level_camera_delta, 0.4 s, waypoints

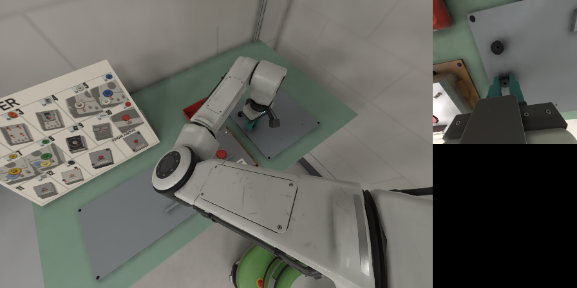R 141 524 339, 0 100 0, 83 0 56, 21. Base. Head -34 64. Camera 541, 0 90 44, 100 0 0

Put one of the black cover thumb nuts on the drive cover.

R501482500500500500495 B500500500
